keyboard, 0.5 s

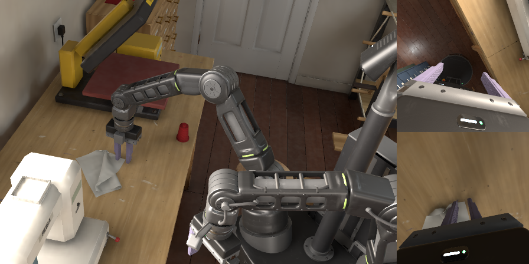R -138 1113 1184, 0 100 0, 95 0 -30, 28. L 127 903 614, 0 100 0, -60 0 80, 110. Camera 1126, 7 63 77, 99 -11 0

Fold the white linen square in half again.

R> a1 w1 x28
